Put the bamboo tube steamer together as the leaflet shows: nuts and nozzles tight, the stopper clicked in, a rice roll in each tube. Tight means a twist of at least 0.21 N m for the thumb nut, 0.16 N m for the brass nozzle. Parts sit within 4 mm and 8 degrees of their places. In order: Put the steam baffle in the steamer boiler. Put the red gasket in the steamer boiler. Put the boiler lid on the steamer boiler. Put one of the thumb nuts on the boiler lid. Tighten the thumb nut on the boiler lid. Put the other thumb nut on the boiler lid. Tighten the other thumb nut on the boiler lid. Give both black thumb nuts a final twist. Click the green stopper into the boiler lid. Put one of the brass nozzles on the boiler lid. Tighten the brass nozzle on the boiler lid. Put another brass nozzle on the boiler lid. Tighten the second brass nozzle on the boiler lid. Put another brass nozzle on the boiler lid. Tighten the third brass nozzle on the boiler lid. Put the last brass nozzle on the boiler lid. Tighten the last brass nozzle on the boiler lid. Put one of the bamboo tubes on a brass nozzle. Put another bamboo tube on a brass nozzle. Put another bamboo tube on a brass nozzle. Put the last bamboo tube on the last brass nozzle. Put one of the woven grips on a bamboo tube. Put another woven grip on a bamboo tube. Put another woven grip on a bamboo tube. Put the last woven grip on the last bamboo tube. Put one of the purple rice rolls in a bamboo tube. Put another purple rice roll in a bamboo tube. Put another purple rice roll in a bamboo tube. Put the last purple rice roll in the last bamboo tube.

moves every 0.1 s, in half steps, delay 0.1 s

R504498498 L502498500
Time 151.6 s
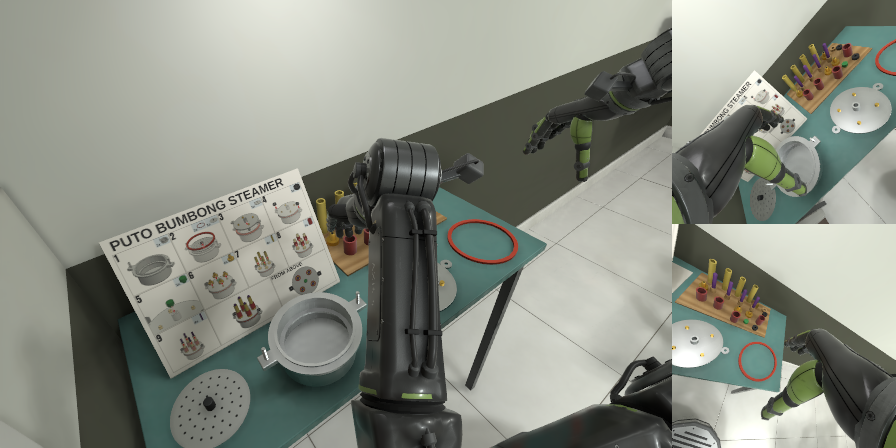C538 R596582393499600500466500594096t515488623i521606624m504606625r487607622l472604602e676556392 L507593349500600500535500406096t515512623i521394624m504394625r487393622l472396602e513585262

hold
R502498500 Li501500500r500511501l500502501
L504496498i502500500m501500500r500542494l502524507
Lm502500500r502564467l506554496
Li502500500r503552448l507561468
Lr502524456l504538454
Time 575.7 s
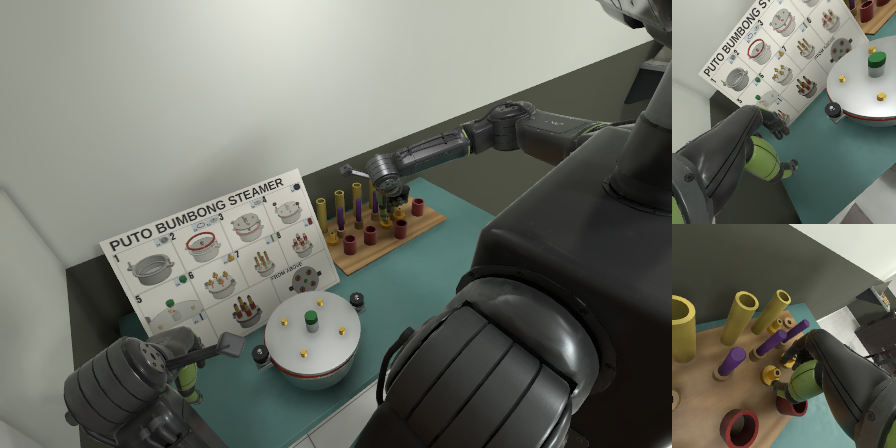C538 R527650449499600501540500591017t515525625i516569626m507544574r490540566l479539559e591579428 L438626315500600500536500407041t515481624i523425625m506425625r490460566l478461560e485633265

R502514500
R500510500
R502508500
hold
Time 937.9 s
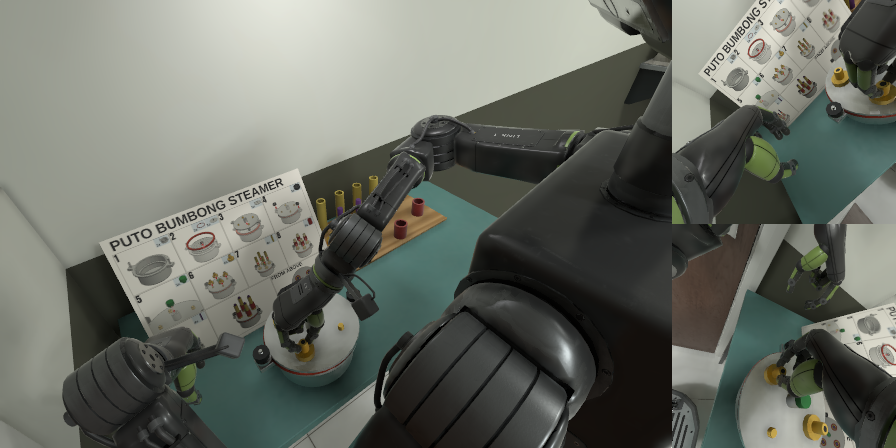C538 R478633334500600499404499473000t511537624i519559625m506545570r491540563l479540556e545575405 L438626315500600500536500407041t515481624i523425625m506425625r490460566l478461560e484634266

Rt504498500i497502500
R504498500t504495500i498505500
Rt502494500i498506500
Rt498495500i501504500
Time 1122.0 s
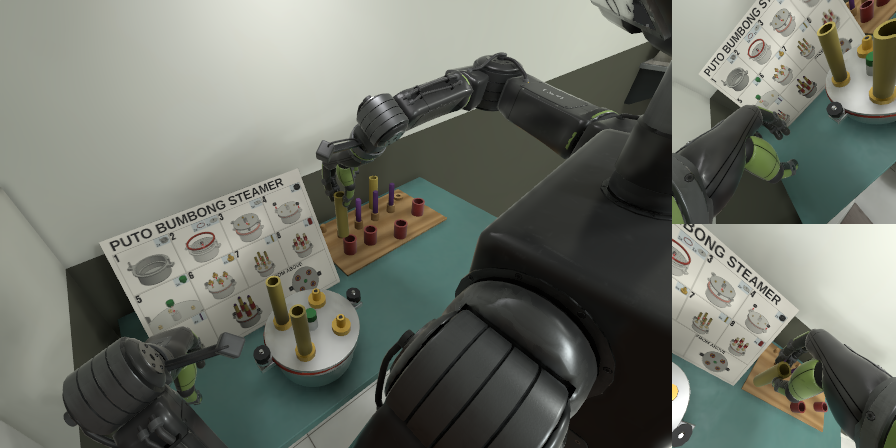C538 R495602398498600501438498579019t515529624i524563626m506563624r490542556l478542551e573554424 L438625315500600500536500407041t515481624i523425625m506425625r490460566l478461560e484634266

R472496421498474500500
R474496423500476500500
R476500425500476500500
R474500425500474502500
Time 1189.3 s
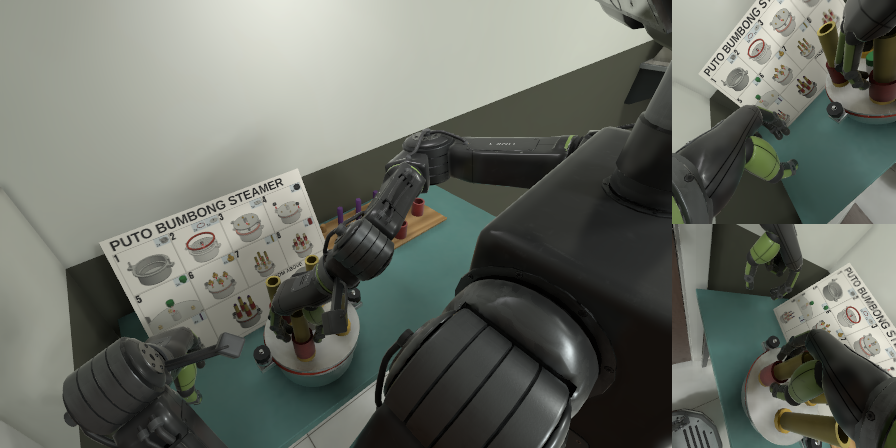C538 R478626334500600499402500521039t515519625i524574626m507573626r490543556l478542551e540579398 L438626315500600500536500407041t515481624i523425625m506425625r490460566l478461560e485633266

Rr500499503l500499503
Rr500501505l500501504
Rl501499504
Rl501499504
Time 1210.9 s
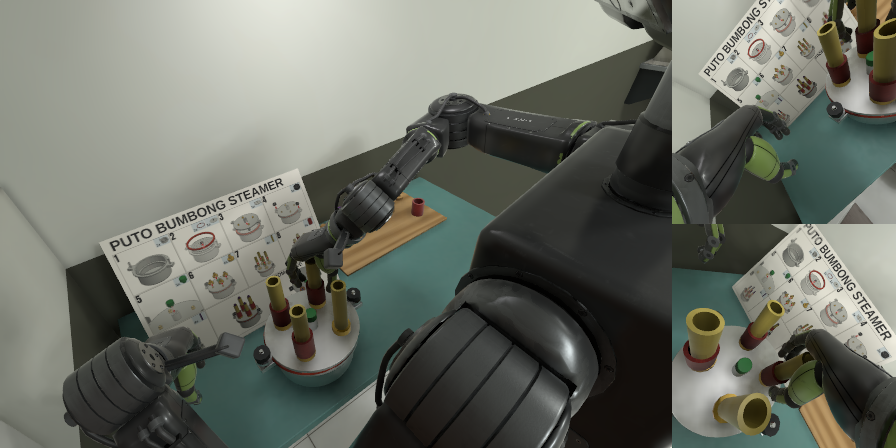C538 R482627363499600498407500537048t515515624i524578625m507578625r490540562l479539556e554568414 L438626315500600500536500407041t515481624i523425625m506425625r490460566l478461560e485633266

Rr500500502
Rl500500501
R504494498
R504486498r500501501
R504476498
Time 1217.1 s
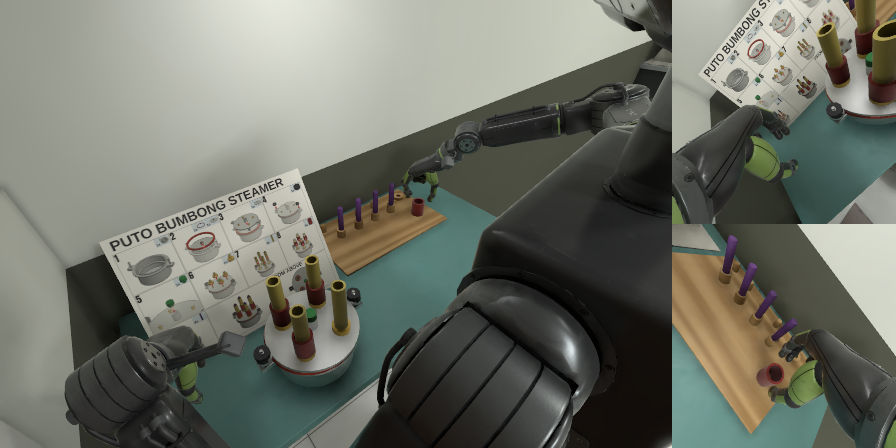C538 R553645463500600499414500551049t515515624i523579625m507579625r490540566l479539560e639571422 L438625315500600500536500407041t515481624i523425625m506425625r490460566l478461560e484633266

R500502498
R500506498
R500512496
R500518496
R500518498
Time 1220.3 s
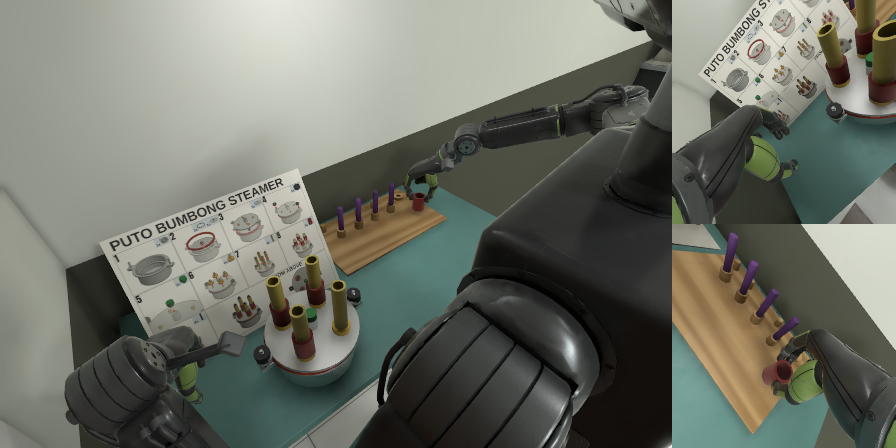C538 R553645463500600499414500551030t515524624i523569625m506570625r490542557l479541552e639571422 L438625315500600500536500407041t515481624i523425625m506425625r490460566l478461560e484633266

R497448488
R495448480
R488450467500498500500
R478454451500496500500
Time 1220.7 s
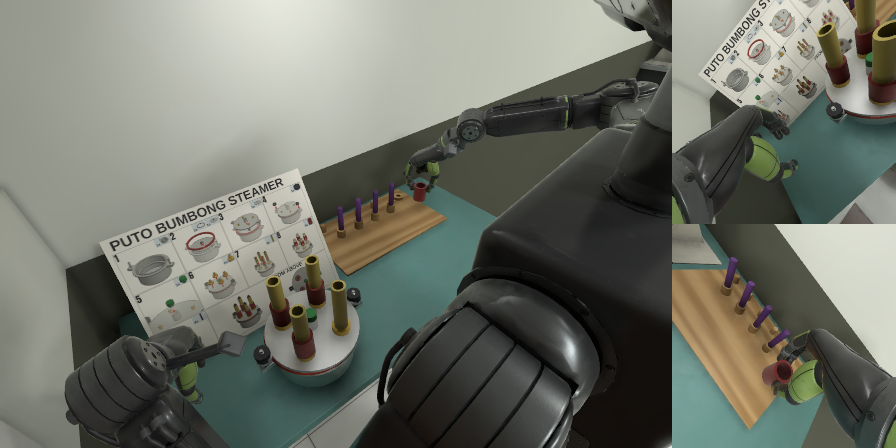C538 R552634460500600499414500551030t514524624i523569625m506570625r490542556l478542551e642569420 L438625315500600500536500407041t515481624i523425625m506425625r490460566l478461560e484633266

R469458437500494500500
R467466431500494500500
R465470430500494500500e488490509
R467472431500494500500
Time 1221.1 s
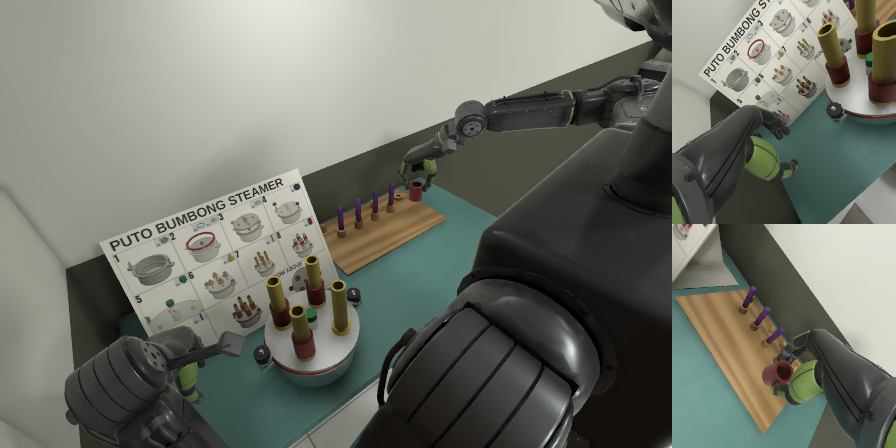C538 R546626447499600500412500547030t514524624i523569625m506570625r490542556l478542551e642567420 L438625315500600500536500407041t515481624i523425625m506425625r490460566l478461560e484633266

R467472431500494500500
R467472431498494500500
R465470432498494500500
R465470430500494500500
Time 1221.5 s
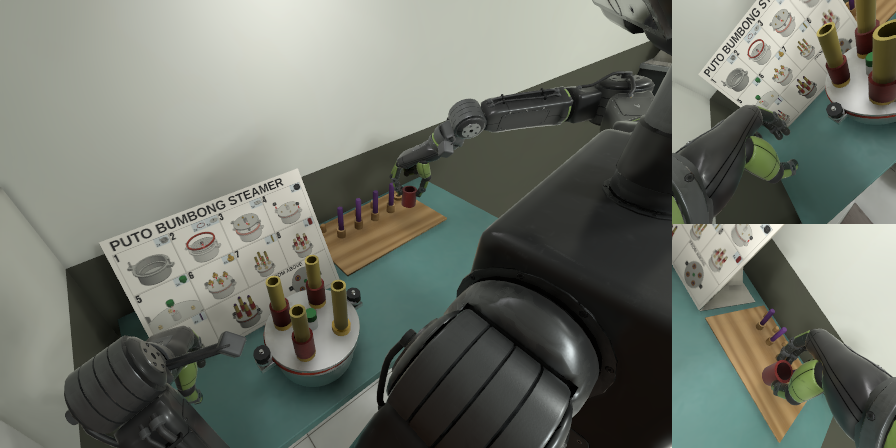C538 R538621432499600499410500543030t514524624i523569625m506570625r490542556l478542551e638566423 L438625315500600500536500407041t515481624i523425625m506425625r490460566l478461560e484634266

R465470428500494500500
R467472427500494500500
R467472429500494500500e451486518
R465470432500494500500
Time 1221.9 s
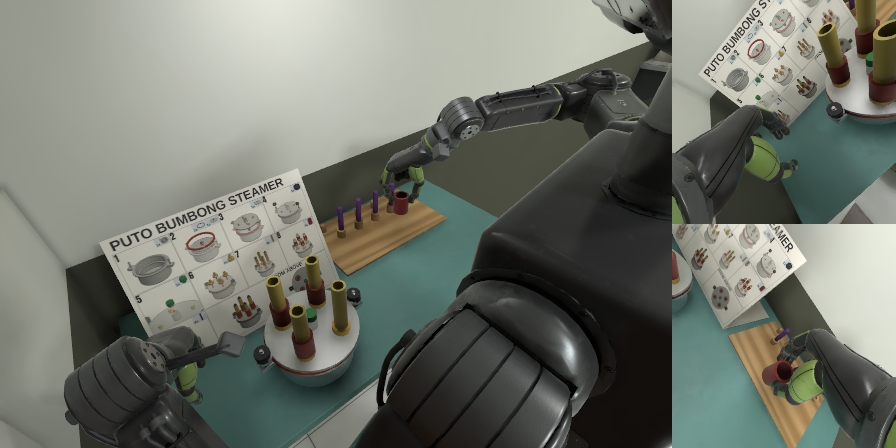C538 R531615417500600499408500539030t514524624i523569625m506570625r490542556l478542551e629565426 L438625315500600500536500407041t515481624i523425625m506425625r490460566l478461560e484634266

R465470432500494500500
R467474429500494500500
R469472429
R469472431500496500500e428478507
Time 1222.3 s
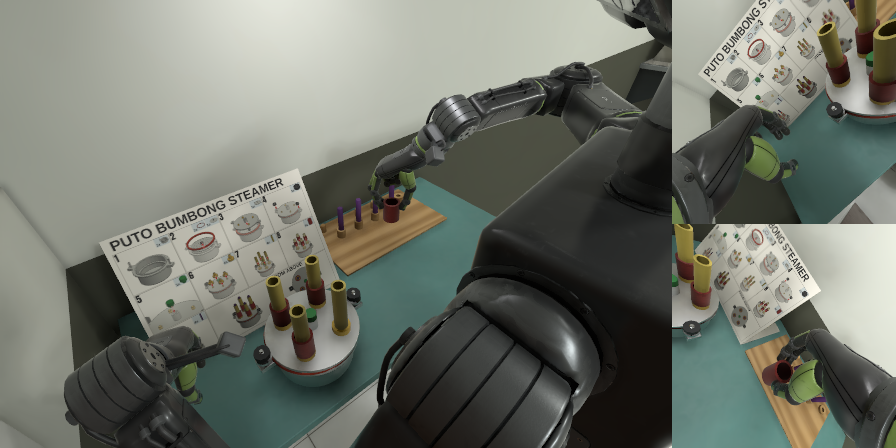C538 R523609402500600500406500535030t514524624i523569625m506570625r490542556l478542551e616562430 L438626315500600500536500407041t515481624i523425625m506425625r490460566l478461560e485633266

R469472431500494500500
R469470431500494500500
R469468431500494500500
R469470429500494500500
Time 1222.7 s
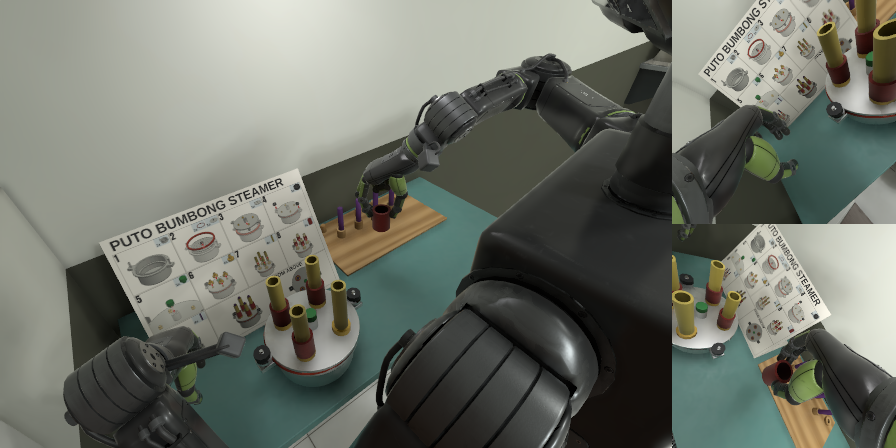C538 R516603388500600500405500532030t514525624i523569625m506570625r490542556l478542551e600557430 L438625315500600500536500407041t515481624i523425625m506425625r490460566l478461560e484634266

R469470427498494502500
R469470429498494502500t501509499m500494498r500501500e421470476
R469472431500494500500
R469480433500494500500
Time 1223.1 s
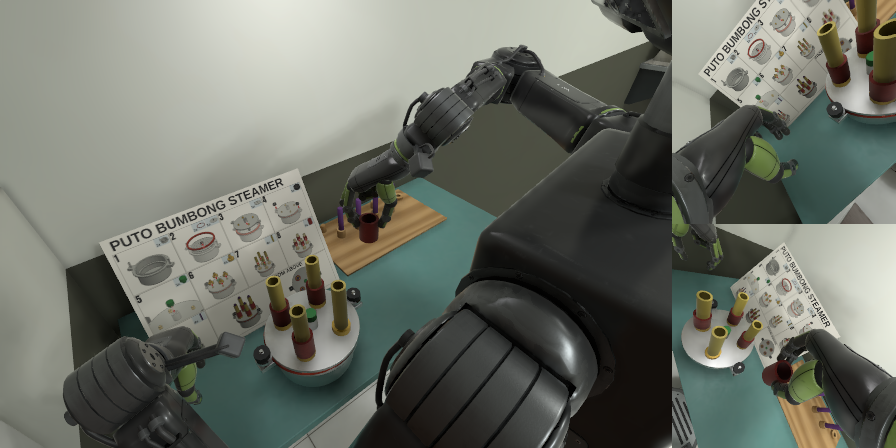C538 R508597372499600499404499528030t514524624i523569625m506570625r490543556l478542551e582552427 L438625315500600500536500407041t515481624i523425625m506425625r490460566l478461560e484634266

R469486433500494500500
R467492433500494500500
R469496435500494502500
R471500435500494502500
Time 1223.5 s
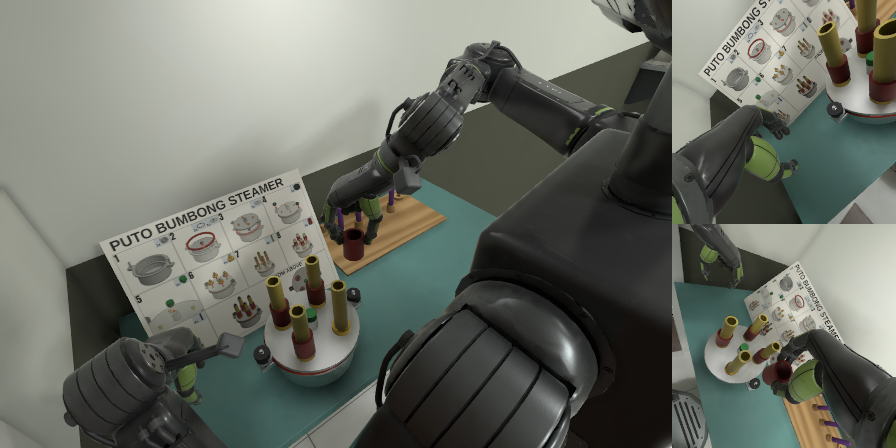C538 R501595358500600500403500523030t515524625i523569625m506570625r490543556l478542551e566548420 L438626315500600500536500407041t515481624i523425625m506425625r490460566l478461560e484634266

R477500445500494502500
R484500463
R491502478498498500500e479496483
R495506486
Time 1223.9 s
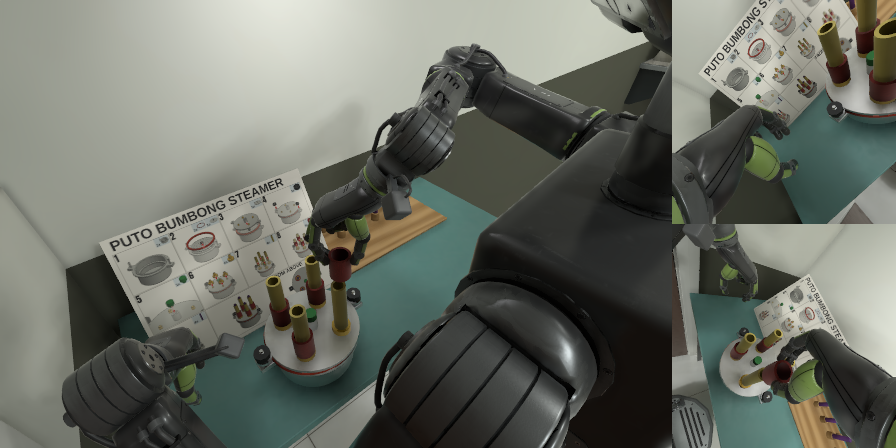C538 R495595348499600500402499520030t515524625i523569625m506570625r490543556l478542551e555547413 L438626315500600500536500407041t515481624i523425625m506425625r490460566l478461560e484634266

R500510492
R502512498
R502508500
R504506500
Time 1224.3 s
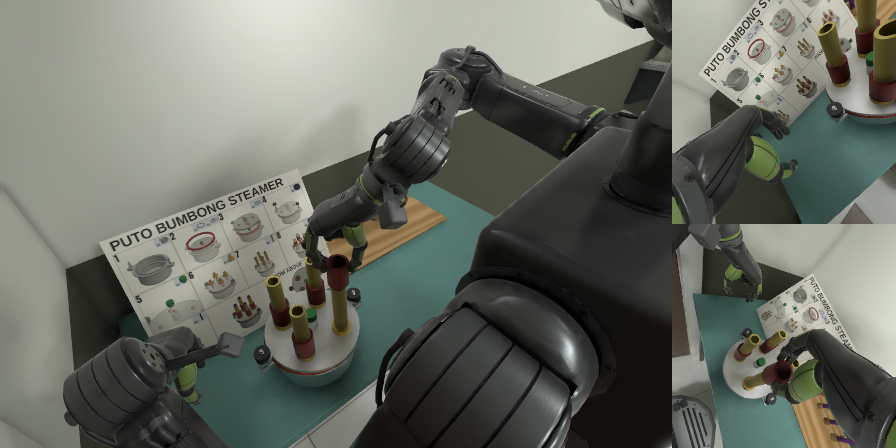C538 R495598346500600499402500520030t515524625i523569625m506570625r490543556l478542551e553548411 L438626315500600500536500407041t515481624i523425625m506425625r490460566l478461560e485633266

hold
hold
R502498500
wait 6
R504498500
R506498502
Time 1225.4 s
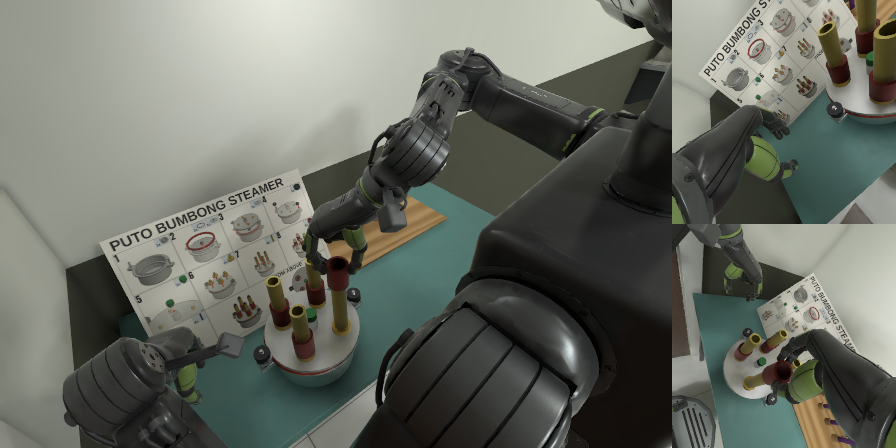C538 R494598346499600499402500520030t515524625i523569625m506570625r490543556l478542551e553548411 L438626315500600500536500407041t515481624i523425625m506425625r490460566l478461560e485633266

hold
hold
hold
R502502500502500500500
R502504502
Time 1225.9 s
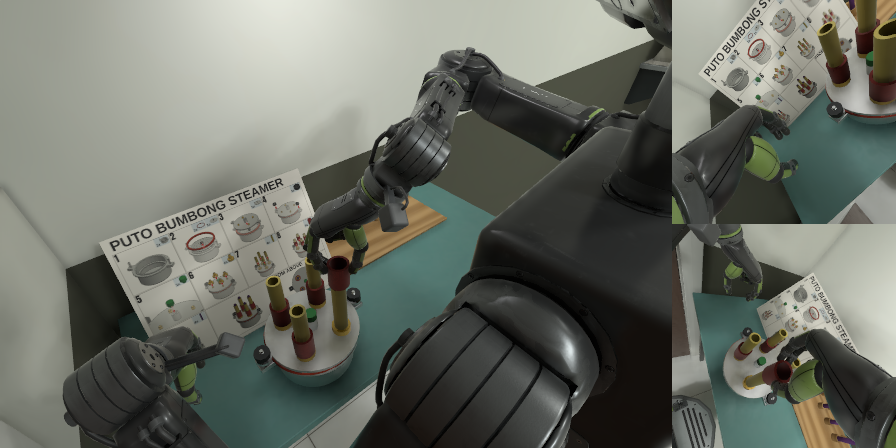C538 R495598347499600499402500520030t515524625i523569625m506570625r490543556l478542551e553548412 L438625315500600500536500407041t515481624i523425625m506425625r490460566l478461560e485633266

R502506502
R504504502
R504502502
R502500500
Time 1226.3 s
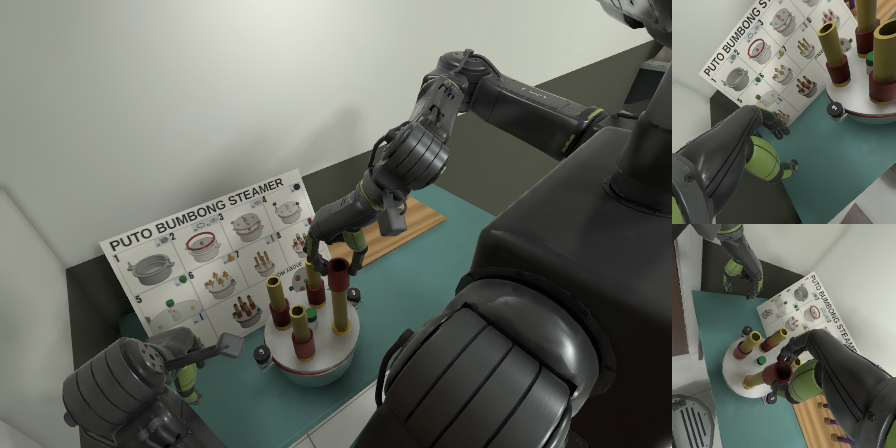C538 R495600347500600500402500520030t515524625i523569625m506570625r490543556l478542551e553549412 L438626315500600500536500407041t515481624i523425625m506425625r490460566l478461560e485633266

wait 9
R502498500
hold
R502500500
hold
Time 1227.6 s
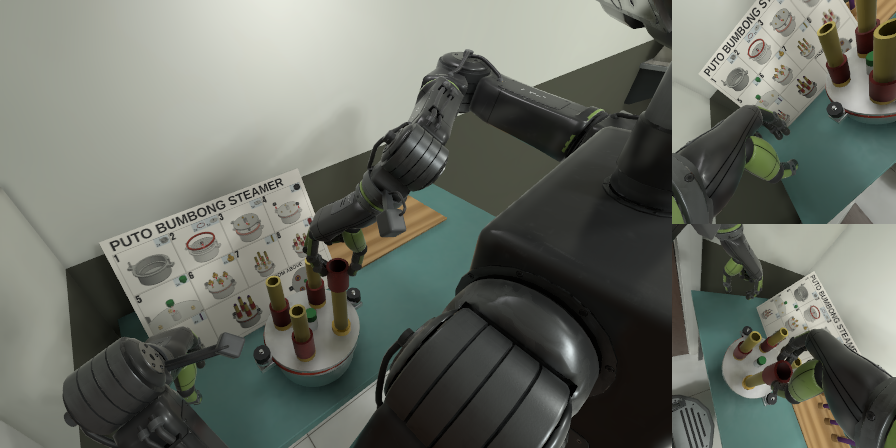C538 R494600347500600500402500520030t515524625i523569625m506570625r490543556l478542551e553549412 L438626315500600500536500407041t515481624i523425625m506425625r490460566l478461560e485633266

R502502500
hold
R504502500
R504504500
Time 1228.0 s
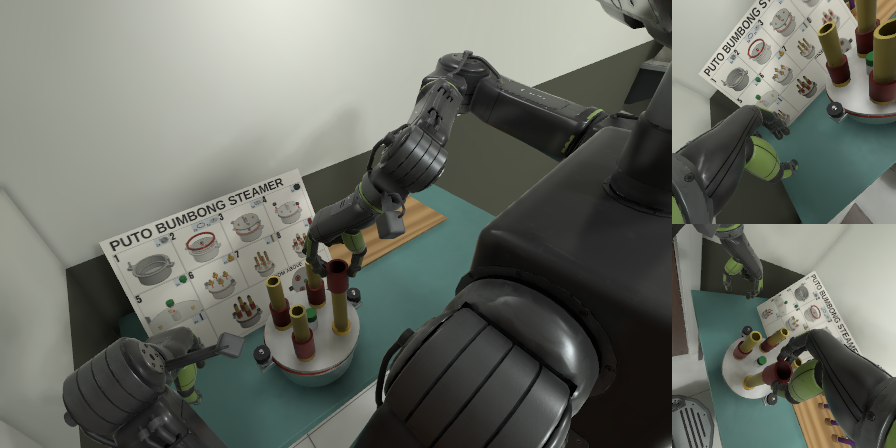C538 R494601347500600500402500520030t515524625i523569625m506570625r490543556l478542551e553550412 L438626315500600500536500407041t515481624i523425625m506425625r490460566l478461560e485633266

R504506500
R502508500
R502510500
R502510500t500509498
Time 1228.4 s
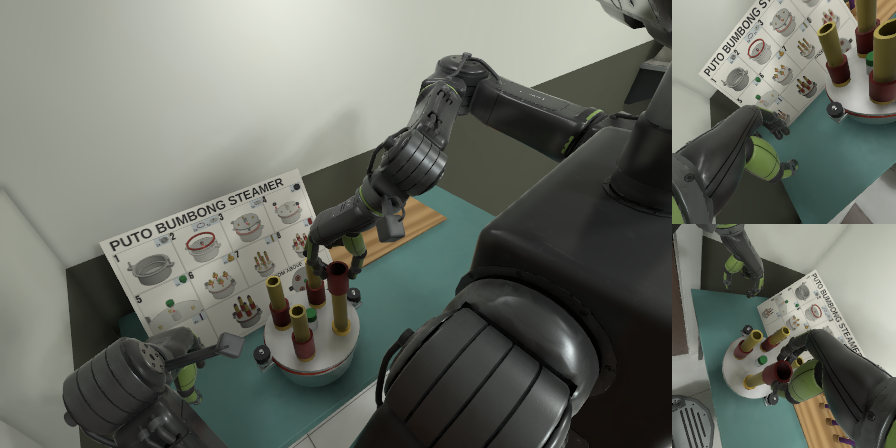C538 R494602347500600500402500520030t515524625i523569625m506570625r490543556l478542551e553551412 L438625315500600500536500407041t515481624i523425625m506425625r490460566l478461560e485633266

R504510500
R504508500
R504508500500500500500
R504510498
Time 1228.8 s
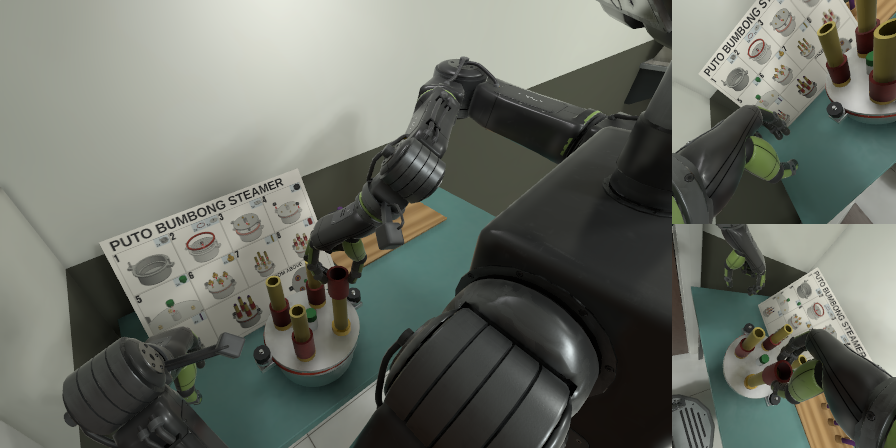C538 R494605347500600500402500520030t515524625i523569625m506570625r490543556l478542551e552552412 L438626315500600500536500407041t515481624i523425625m506425625r490460566l478461560e485633266

R502510498
R502510500
R504510500
R504510500
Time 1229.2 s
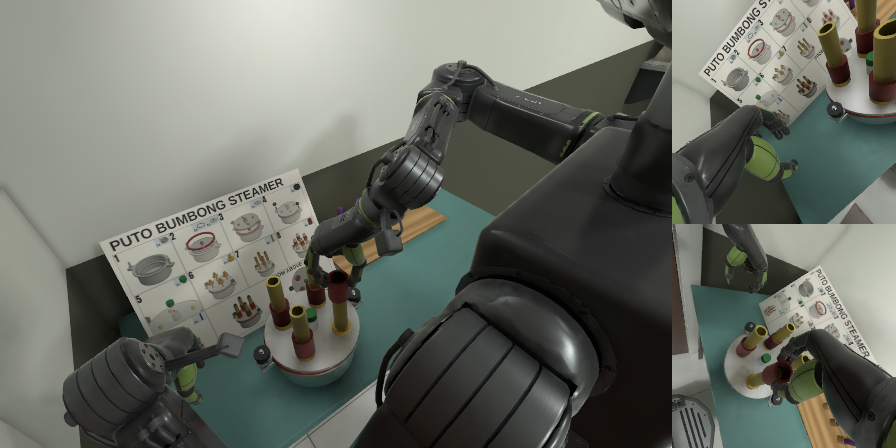C538 R494607347500600500402500520030t515524625i523569625m506570625r490543556l478542551e552554412 L438626315500600500536500407041t515481624i523425625m506425625r490460566l478461560e485633266

R504508500
R504510500
R504510500
R502512500
